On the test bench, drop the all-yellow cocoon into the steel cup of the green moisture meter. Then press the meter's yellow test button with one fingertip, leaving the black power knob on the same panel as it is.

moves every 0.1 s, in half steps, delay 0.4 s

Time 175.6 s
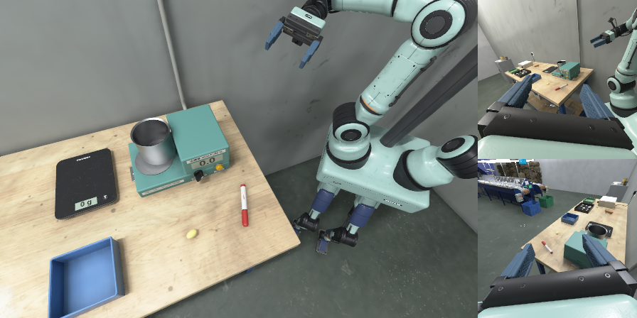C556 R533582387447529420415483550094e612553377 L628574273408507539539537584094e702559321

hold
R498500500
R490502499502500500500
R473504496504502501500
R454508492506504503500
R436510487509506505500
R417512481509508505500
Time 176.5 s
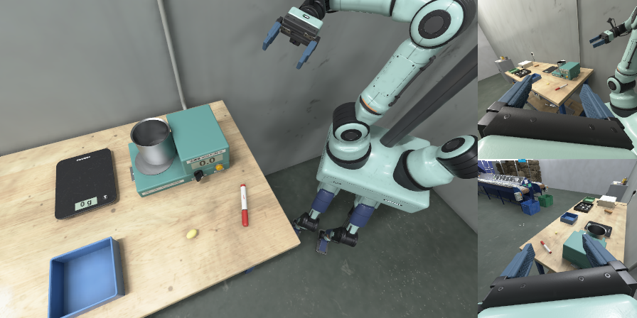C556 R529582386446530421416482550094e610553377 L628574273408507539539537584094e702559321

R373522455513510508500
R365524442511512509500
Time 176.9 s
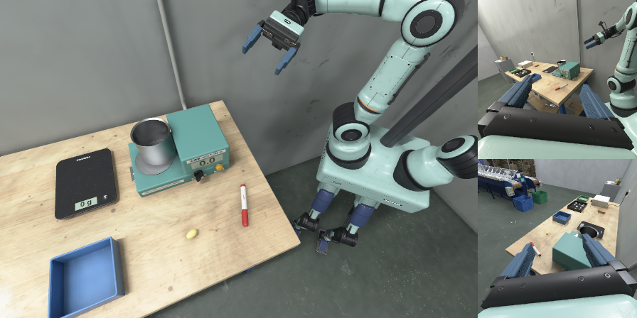C556 R512585382442534426419476553094e603552378 L628574273408507539539537584094e702559322

R363534400505516509500
R371538389503518506500
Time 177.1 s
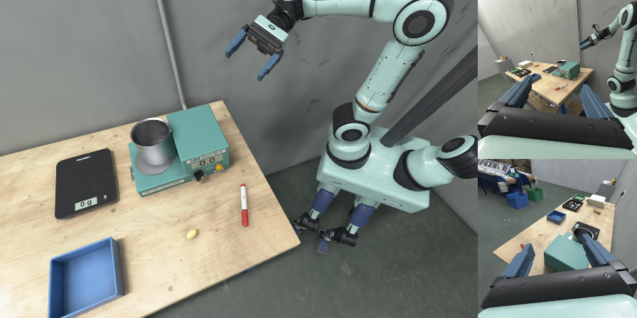C556 R500587377439535429421472554094e598552379 L628574273408507539539537584094e702559322

R384540375503518504500
R401544366500520500500e432514491
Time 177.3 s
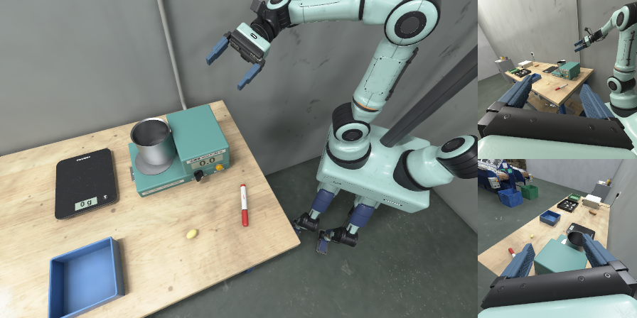C556 R491589372436535432423468556094e595552379 L628574273408507539539537584094e702559322

R420550360497520496500e434516487
R442556359497520490500e435520485
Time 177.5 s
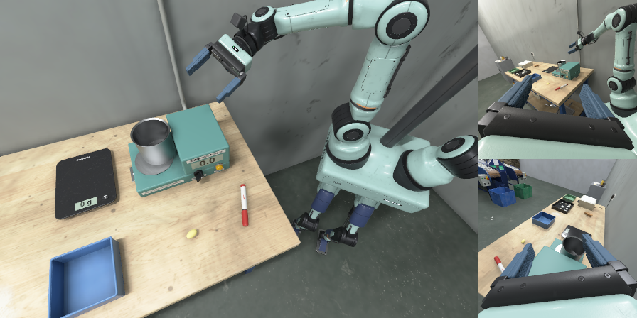C556 R478592363432534435427466559094e589553380 L628574273408507539539537584094e702559322

R462560358496518484500e438522486
R485562361495518480500
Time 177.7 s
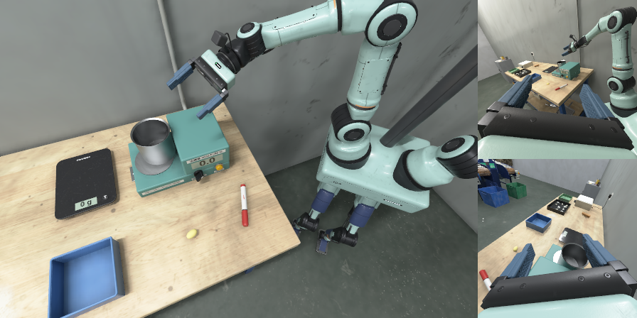C556 R466597348427535440431465563094e580555380 L628574273408507539539537584094e702559322

R504564370496518474500
R519580390498522468500
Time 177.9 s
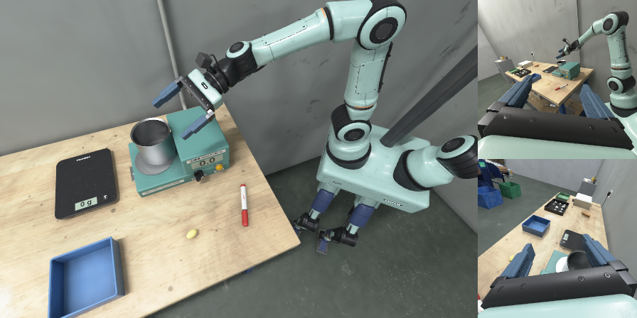C556 R459602336425536445434467568094e574556378 L628574273408507539539537584094e702559322

R527596418498524460500
R534604439502524457500
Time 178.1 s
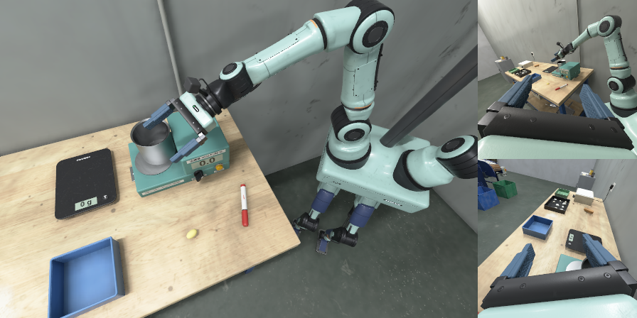C556 R457606326424538447436471571094e571557378 L628574273408507539539537584094e702559322

R546604451504522455500
R554594456506518459500e454530486
